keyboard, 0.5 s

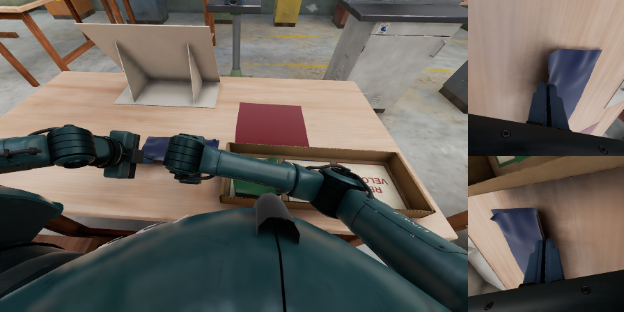R -107 419 305, -9 84 54, -8 53 -84, 2. L -253 418 315, 19 84 51, 8 -53 85, 2. Base. Head 10 52. Camera 442, 0 79 62, 100 0 0

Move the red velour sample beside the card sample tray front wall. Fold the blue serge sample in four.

R> r1 z19 L> z19
